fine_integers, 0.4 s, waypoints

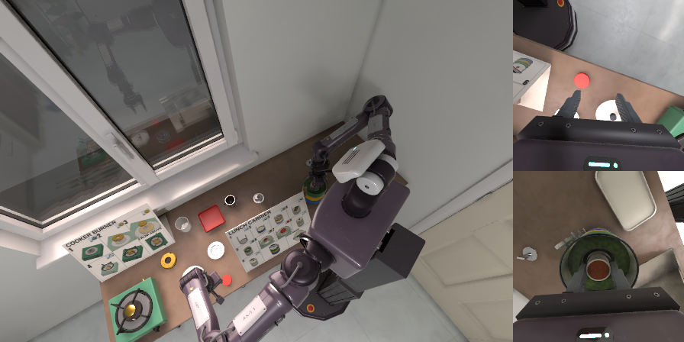R 288 -268 915, 0 0 -100, -64 77 0, 43. L 345 462 923, 0 0 -100, 9 100 0, 66. Base. Camera 52 351 2118, 39 -34 -85, -75 -65 -8
28783,-26782,91536,10746,-29500,9,4259,34493,46152,92255,-1444,-31354,55,6558,0,0,0

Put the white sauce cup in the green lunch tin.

28763,-26789,91061,10742,-29493,5,5359,34465,46155,92224,-1444,-31351,58,6557,5,-4,1
